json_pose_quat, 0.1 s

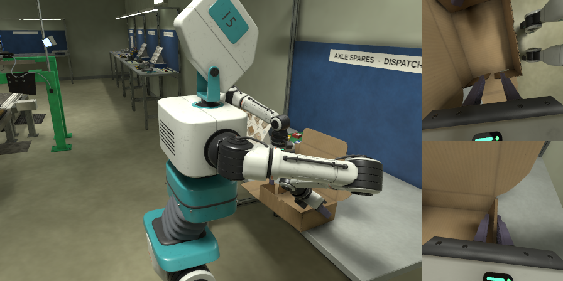R 496 -117 45, 71 5 -70, 5 -100 -2, 20. L 436 111 84, 3 0 -100, -100 1 -3, 46. Base. Camera -295 -893 700, 36 87 -34, 92 -39 0
{"right": {"position": [0.496, -0.117, 0.045], "rotation": [0.020, -0.921, -0.019, -0.388], "gripper": 0.020}, "left": {"position": [0.436, 0.111, 0.084], "rotation": [0.012, -0.702, 0.712, -0.011], "gripper": 0.046}, "base": [0.000, 0.000, 0.000]}

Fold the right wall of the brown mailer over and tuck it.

{"right": {"position": [0.496, -0.127, 0.028], "rotation": [0.005, -0.921, -0.012, -0.389], "gripper": 0.012}, "left": {"position": [0.435, 0.113, 0.074], "rotation": [0.009, -0.703, 0.711, -0.009], "gripper": 0.048}}
